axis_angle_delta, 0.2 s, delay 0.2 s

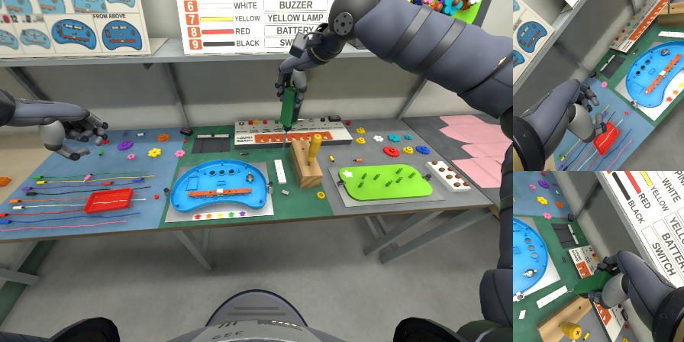R 607 -93 291, 7 -5 -100, 79 61 2, 36, tips 14 20 124, 21 70 125, 4 71 126, -12 71 121, -28 67 109. L 421 360 268, 0 0 -100, -97 25 0, 7, tips 17 -31 106, 18 -63 108, 7 -43 74, -10 -41 66, -22 -39 59. Base. Head 0 49. Camera 129 0 533, 66 0 -75, 0 -100 0

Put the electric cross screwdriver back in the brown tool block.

right position: 2.7 -5.1 0.3; rotation: 0.01 0.01 -1.00 15.7; gripper: 2.0; thumb: 0.0 4.3 -1.7; index: -0.1 -2.3 -0.8; middle: 0.1 -1.4 -0.5; ring: 0.1 -0.7 -0.2; little: 0.0 0.0 0.0
left position: 0.0 0.0 0.0; gripper: 0.7; thumb: 0.0 0.0 0.0; index: 0.0 0.0 0.1; middle: 0.0 0.0 -0.1; ring: 0.0 0.0 0.0; little: 0.0 0.0 -0.1
base: 0.0 0.0 0.0
head: 0.1 -0.2
